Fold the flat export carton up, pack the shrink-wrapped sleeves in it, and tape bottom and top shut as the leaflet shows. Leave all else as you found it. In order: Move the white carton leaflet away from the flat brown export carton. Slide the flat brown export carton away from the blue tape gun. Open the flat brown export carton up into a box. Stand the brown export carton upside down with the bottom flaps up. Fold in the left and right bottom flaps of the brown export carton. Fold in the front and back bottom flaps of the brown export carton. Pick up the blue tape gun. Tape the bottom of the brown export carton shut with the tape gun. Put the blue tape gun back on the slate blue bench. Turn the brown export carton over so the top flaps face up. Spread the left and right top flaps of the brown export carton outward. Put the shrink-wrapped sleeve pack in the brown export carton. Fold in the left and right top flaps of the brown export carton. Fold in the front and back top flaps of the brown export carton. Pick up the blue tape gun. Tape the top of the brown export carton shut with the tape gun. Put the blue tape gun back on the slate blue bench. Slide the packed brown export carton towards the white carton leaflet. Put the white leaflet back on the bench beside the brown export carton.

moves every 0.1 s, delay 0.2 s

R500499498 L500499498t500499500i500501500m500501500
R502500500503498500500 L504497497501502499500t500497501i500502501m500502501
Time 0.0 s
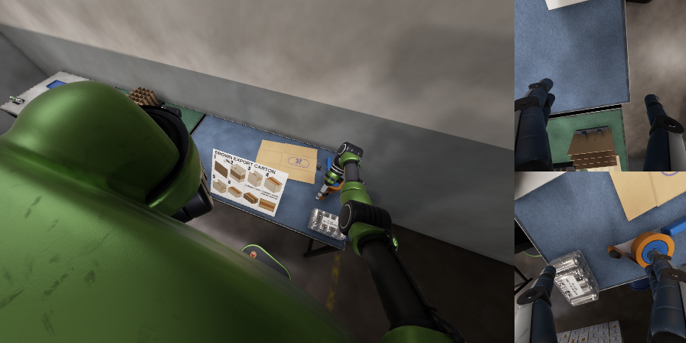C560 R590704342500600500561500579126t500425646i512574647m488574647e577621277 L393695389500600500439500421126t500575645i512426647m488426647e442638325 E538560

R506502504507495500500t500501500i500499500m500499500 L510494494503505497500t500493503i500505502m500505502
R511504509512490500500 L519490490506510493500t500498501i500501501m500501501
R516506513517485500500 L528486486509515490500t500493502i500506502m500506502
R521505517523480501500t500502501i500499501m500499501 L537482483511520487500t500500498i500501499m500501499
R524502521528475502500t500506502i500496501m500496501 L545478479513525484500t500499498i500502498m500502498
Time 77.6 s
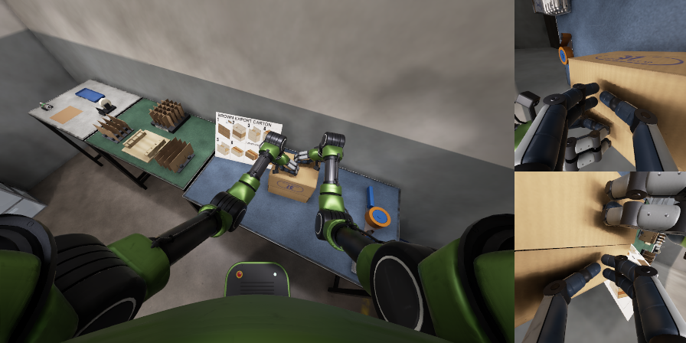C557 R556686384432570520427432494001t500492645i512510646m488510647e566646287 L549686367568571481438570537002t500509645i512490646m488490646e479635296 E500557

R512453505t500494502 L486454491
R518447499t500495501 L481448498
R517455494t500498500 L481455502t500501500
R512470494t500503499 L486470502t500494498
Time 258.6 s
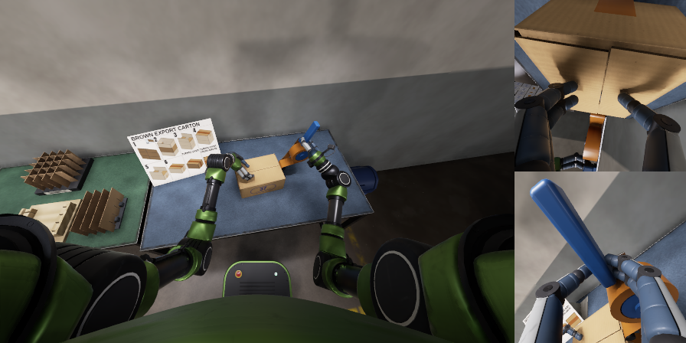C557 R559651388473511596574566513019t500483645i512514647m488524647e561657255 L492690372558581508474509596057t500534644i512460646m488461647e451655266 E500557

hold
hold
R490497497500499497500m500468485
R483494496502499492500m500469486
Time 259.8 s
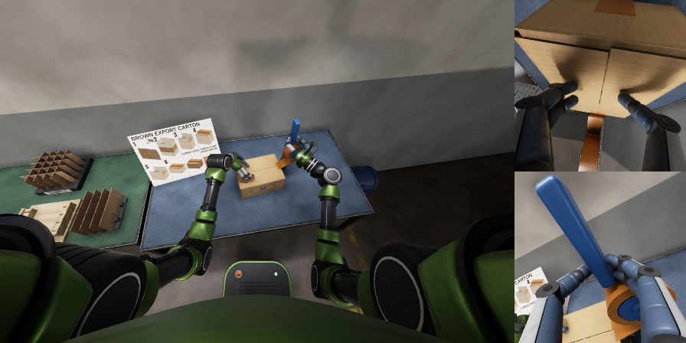C557 R542645384477512597593531518018t500483645i512514647m488522646e559658249 L492690372558581508474509596057t500534644i512460646m488461647e451655266 E500557

R456500488506500475500
R456503487506500476500
R458503487506500480500
R463503489505499484500
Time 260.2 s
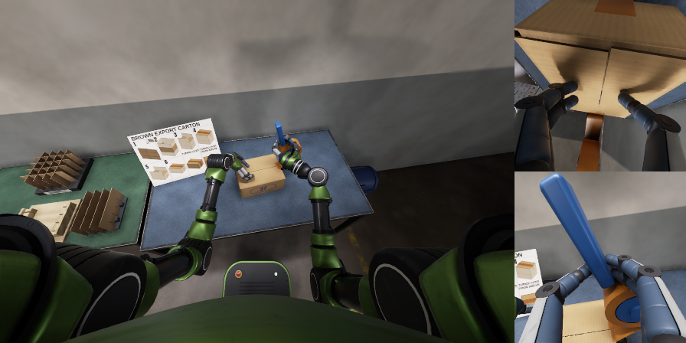C557 R529644380481511598598501520018t500483645i512514647m488521646e558658246 L492690372558581508474509596057t500534644i512460646m488461647e451655266 E500557

R474502492503499490500
hold
R495501498500500498500
hold
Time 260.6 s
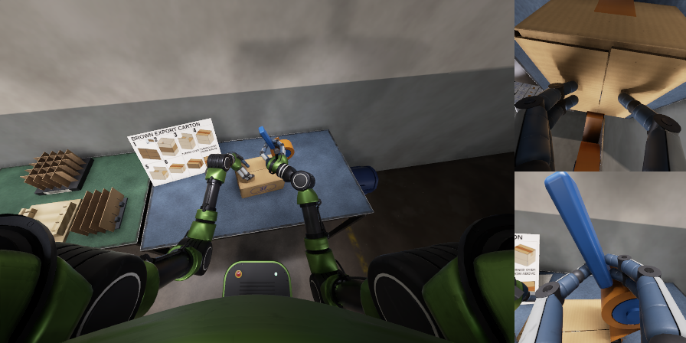C557 R517645377482508598596480519017t500482645i512514646m488519645e558658243 L492690372558581508474509596057t500535644i512460646m488461647e451655266 E500557

hold
hold
R495500500500497501500
R489500500500495501500t500521491m500473488 L497503498
R480500498500495501500 L493490497
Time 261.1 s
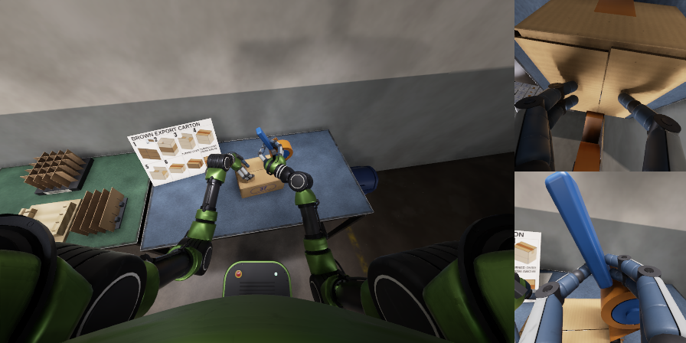C557 R516645377482509598596478519017t500482645i512514646m488519645e558658243 L492690372558581508474509596057t500535644i512460646m488461647e451655267 E500557

R472500495 L487477496
R467500491 L475474493499498500500
R464499489 L462481488499496499500t500502500i500499500m500499500
R460499487 L448493481498492499500
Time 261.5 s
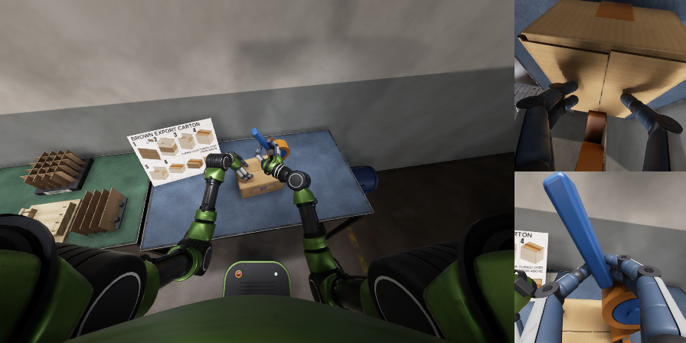C557 R511645376478509597595479523017t500482645i512514646m488520645e558658244 L490688371557582508474509596061t500539645i512461647m488461647e451655266 E500557

R455499486 L437501476497489499500
R452499486 L431507473497486499500
R450500486 L428512472496485499500
R450500485 L428515471496484499500
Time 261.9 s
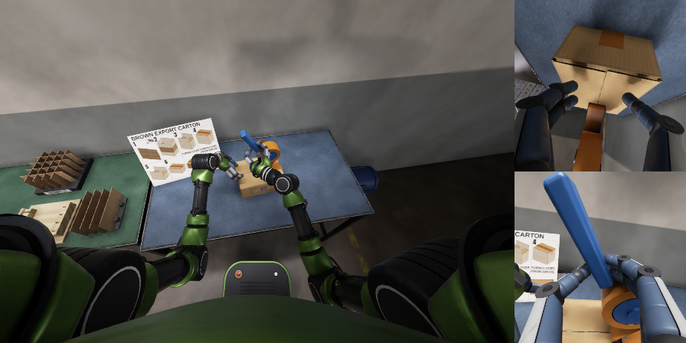C557 R499645373478509597595478524017t500482645i512514646m488519645e558658244 L476684367557581510467511594064t500541645i512460647m488460647e448656260 E500557

R450501484500499501500 L428516470495483499500
R451500484 L429517469495482499500
R452499485 L429518469495482499500
R453499486 L430519468495481499500
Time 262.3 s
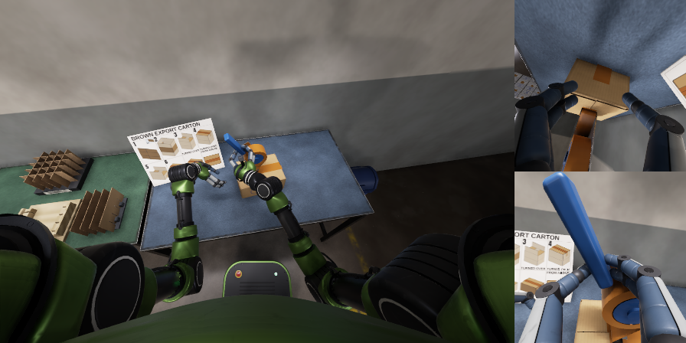C557 R483646368478509597595478523017t500482645i512514646m488520645e556658247 L453688358556581517452516586064t500541645i512460647m488460647e447657251 E500557

R455500487500500500500 L430519469495481499500
R458501488501500496500 L430521469495480499500
R460503489503499491500 L430522470495480499500
R461507489504499485500 L432524471495479500500
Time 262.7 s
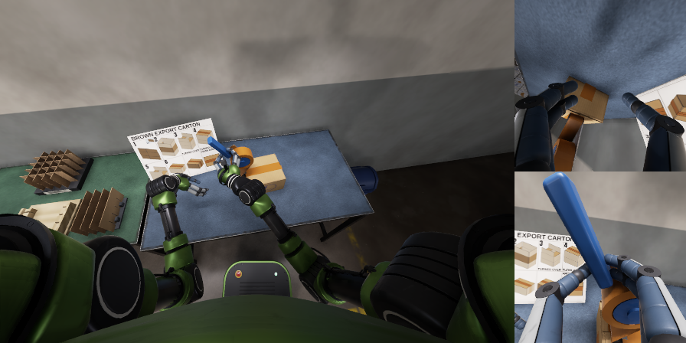C557 R468646364478508597595478524017t500482645i512514646m488519645e552657251 L430694348554581524436521573064t500541645i512460647m488460647e448658245 E500557

R461510489506499480500 L437525474494479500500
R462512489507500476500t500522490m500476489 L450526482495481500500
R464513490507500474500i500481493m500483492 L465525490496484500500
R468518490507500473500 L480518496497489500500
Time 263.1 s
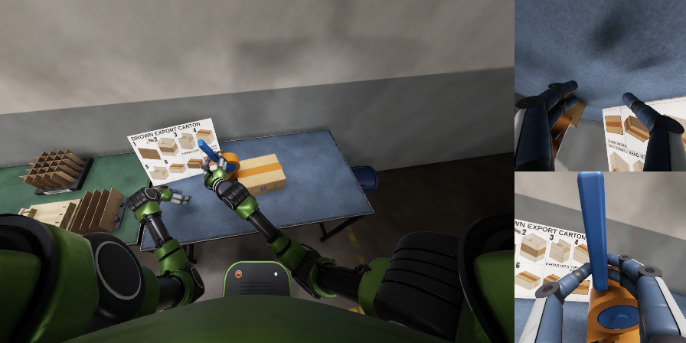C557 R455648361478508597591464523016t500482645i512517647m488513644e546656255 L408701339549581531421526556064t500541645i512460647m488460647e447658244 E500557

R471522491507500473500
R475525491507500475500
R479525493506500477500m500484493
R485522493505500481500
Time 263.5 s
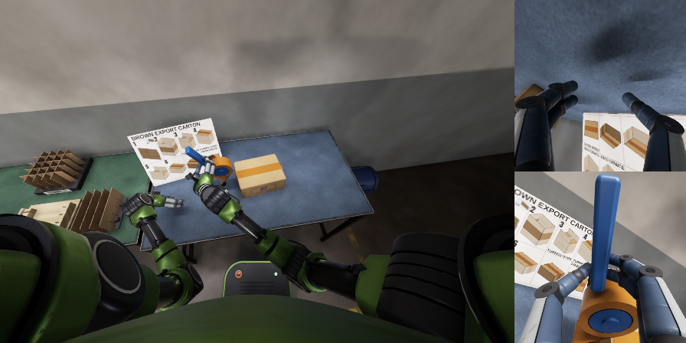C557 R444654358480506598576438519016t500481645i512517648m488513644e538654258 L399708337545582535414529543064t500541645i512460647m488460647e446658246 E500557

R489516495504500486500
R495509496502500491500
Ri500481492m500485494
R500500498
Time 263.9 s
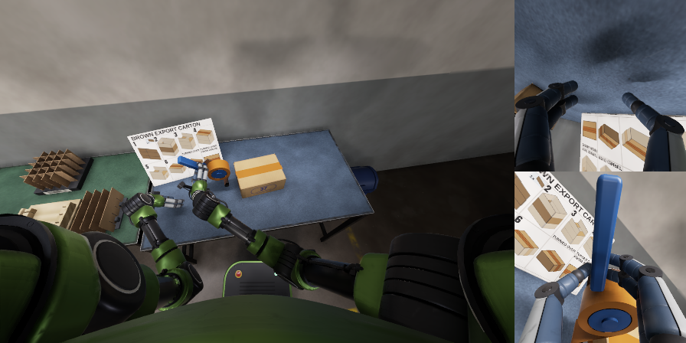C557 R438662356482504598561422515016t500481645i512517648m488513644e532652259 L398708337544583535414528542064t500541645i512460647m488460647e446658246 E500557

hold
R501499499501500498500
hold
hold
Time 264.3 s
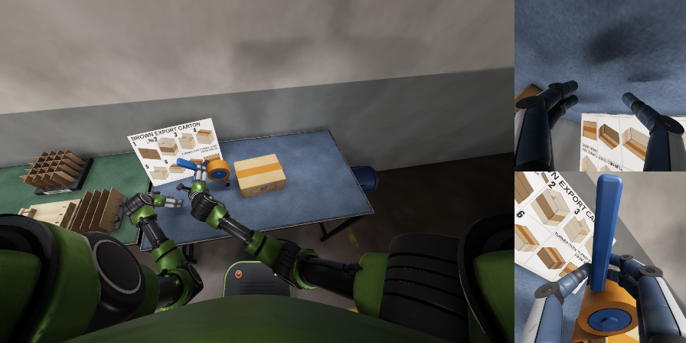C557 R437663356482504598558420514016t500481645i512517648m488513644e531652259 L398708337544583535414528542064t500541645i512460647m488460647e446658246 E500557

hold
hold
Ri500480492m500486495
R502499498 L503498499
R503499498
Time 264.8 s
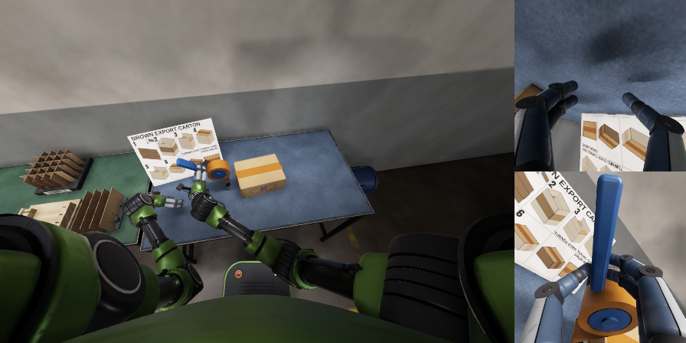C557 R437663356482504598557419514016t500481645i512517648m488513644e531652259 L398708337544583535414528542064t500541645i512460647m488460647e446658246 E500557

hold
hold
hold
hold
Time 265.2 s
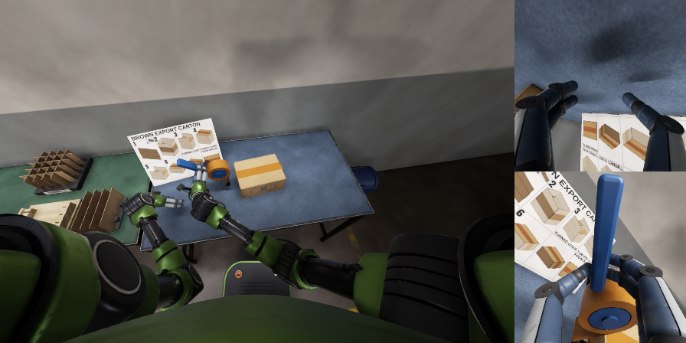C557 R437663356482504598557419514017t500481645i512517648m488513645e532652259 L399708337544583535414528542064t500541645i512460647m488460647e447658245 E500557

R502491499
R504483498500500500500
R507471499500500502500
R512462500500501503500
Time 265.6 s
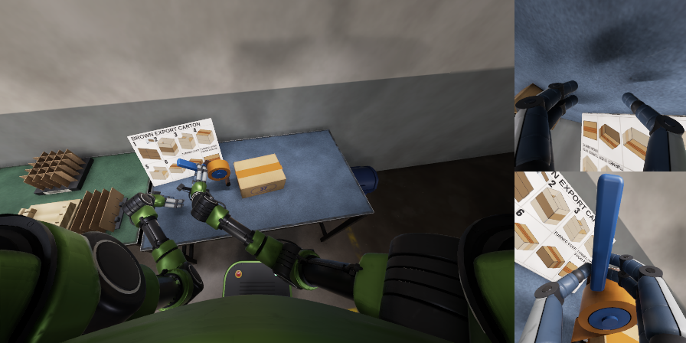C557 R437663356482504598557419514017t500481645i512517648m488513645e532652259 L399708337544583535414528542064t500541645i512460647m488460647e447658245 E500557

R520456503500501505500t500524489i500480491m500487495
R529453506500501506500
R539457509499500507500
R547463511499500507500
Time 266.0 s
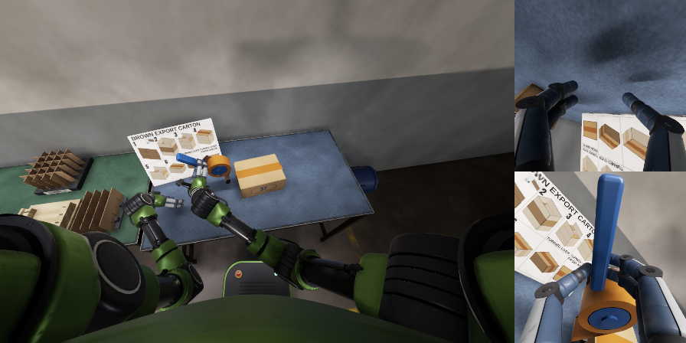C557 R440653356482504598560421514017t500481645i512517648m488513645e533653259 L399708337544583535414528542064t500541645i512460647m488460647e447658245 E500557

R553473512499500506500
R556482513499501506500
R557492513500501505500
R555500513500501505500
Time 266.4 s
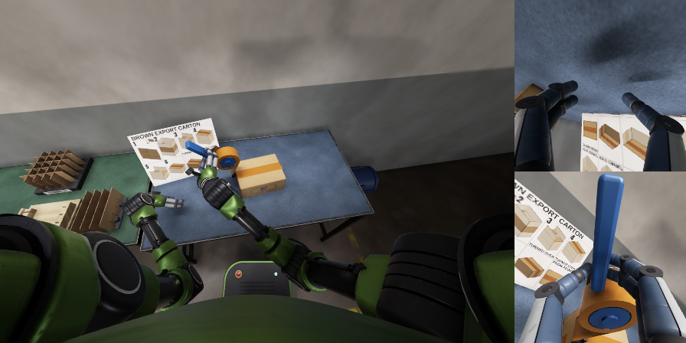C557 R454641360482505598567427516016t500482645i512517647m488513645e540655258 L399708337544583535414528542064t500541645i512460647m488460647e446658245 E500557

R545510510500500503500
R533516506500500503500
R519514503498500508500
R510509500496500514500
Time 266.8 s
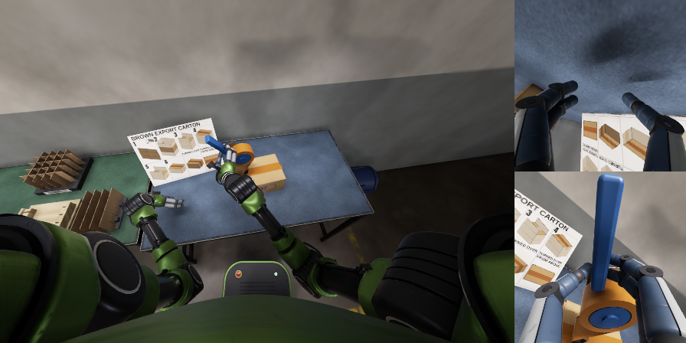C557 R471640364482505598571431516016t500482645i512517647m488513645e549657254 L399708337544583535414528542064t500541645i512460647m488460647e446658245 E500557

R504503499495501519500
R502500499495501522500
R501500500495500522500
R501501500495500520500
